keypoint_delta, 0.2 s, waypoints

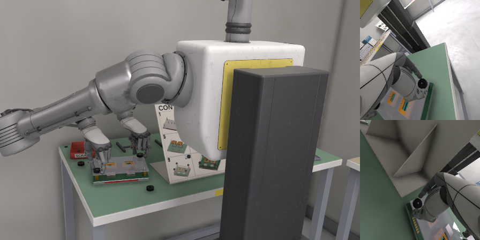R -137 527 1238, 0 100 0, 83 0 -56, 21, tips 14 25 134, 16 77 135, 7 49 70, -11 45 63. L -271 529 1086, 0 100 0, -83 0 56, 20, tips 14 -25 134, 17 -75 135, 7 -48 71, -11 -45 63. Base. Camera 589, 1 30 96, 100 -4 0

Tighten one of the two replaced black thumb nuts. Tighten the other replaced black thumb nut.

R500500500496500500506500499t500499500i500500500m499500506r500499506 L500500500499500498501500501t500501500i499499500m499501507r500501506 B500500500
